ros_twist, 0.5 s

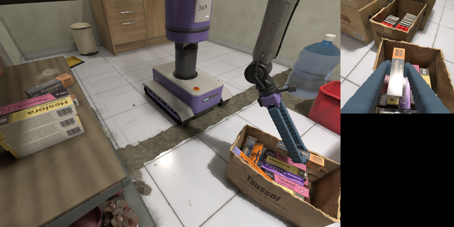R 876 -64 227, 61 21 -77, 33 -94 0, 42. Camera 936 -778 825, -64 43 -63, 57 82 -1

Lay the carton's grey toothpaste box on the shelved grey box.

twist: {linear: {x: -0.006, y: -0.018, z: 0.110}, angular: {x: 0.00, y: 0.00, z: 0.00}}
gripper: {position: 0.034}
